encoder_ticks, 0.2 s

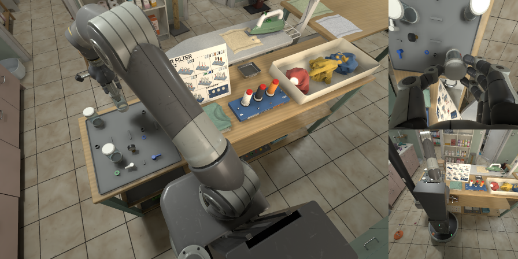R joints -22 43 -5 77 -15 70 -7, 681 208 245, 1 0 -100, 100 8 1, 54, tips 0 -35 176, 30 30 178, 0 42 179, -30 30 177. Torso joints 902. Base. Head -26 60. Camera 0 127 895, 45 -22 -87, -44 -90 0
1800,2537,1991,2927,1873,2842,1963,54,0,-35,176,30,30,178,0,42,179,-30,30,177,902,0,0,2048,1752,2730

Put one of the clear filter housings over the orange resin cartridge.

1858,2476,2002,2995,1861,2841,1854,39,0,-34,175,30,31,178,0,34,178,-30,32,178,902,0,0,2048,1752,2730
